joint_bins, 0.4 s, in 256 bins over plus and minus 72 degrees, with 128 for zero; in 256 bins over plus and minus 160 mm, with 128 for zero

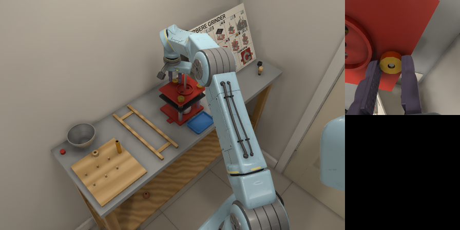R joints 28 54 7 60 -28 78 15, 662 -278 952, 0 0 -100, 85 53 0, 26. Torso joints 523. Base. Camera 19 331 1705, 49 -46 -74, -69 -73 0

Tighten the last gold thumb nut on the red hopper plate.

128 128 128 128 128 128 128 147 128 128 128 128
